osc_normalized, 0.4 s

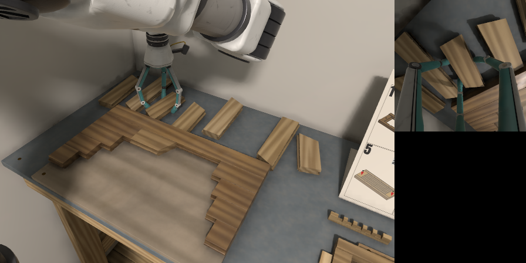R 608 -150 14, 0 0 -100, -100 -4 0, 64, tips 0 -34 199, 38 22 201, -33 18 199. Base. Camera -146 -335 563, 76 7 -65, 12 -99 3

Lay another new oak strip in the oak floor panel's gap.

[0.010, 0.000, 0.066, 0.000, 0.000, 0.000, 0.44, 0.000, 0.000, 0.000, 0.000, 0.000, 0.000, 0.007, 0.011, 0.000, 0.000, 0.000, 0.000]
